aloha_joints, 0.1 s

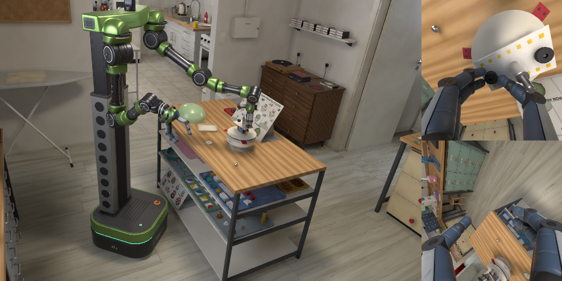R joints 27 -10 141 26 -55 154, 505 -362 325, 62 -12 -78, -78 -1 -62, 72, tips 0 -45 145, 12 44 147, -12 44 147. L joints -3 55 34 -34 -102 -71, 735 235 186, 2 -6 -100, -33 94 -7, 20, tips 0 19 145, 12 -18 146, -12 -18 146. Torso joints 717. Base. Camera 1010 -1755 1093, -22 86 -47, 95 29 9
[-0.056, 0.964, 0.597, -0.593, -1.789, -1.242, 0.16, 0.000, 0.019, 0.145, 0.012, -0.018, 0.146, -0.012, -0.018, 0.146, 0.465, -0.183, 2.455, 0.456, -0.960, 2.693, 0.57, 0.000, -0.045, 0.145, 0.012, 0.044, 0.147, -0.012, 0.044, 0.147, 0.717, 0.000, 0.000, 0.000]

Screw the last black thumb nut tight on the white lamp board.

[-0.056, 0.959, 0.607, -0.597, -1.784, -1.260, 0.11, 0.000, 0.016, 0.145, 0.012, -0.016, 0.146, -0.012, -0.015, 0.147, 0.466, -0.183, 2.455, 0.456, -0.960, 2.693, 0.58, 0.000, -0.045, 0.145, 0.012, 0.044, 0.147, -0.012, 0.045, 0.147, 0.717, 0.000, 0.000, 0.000]
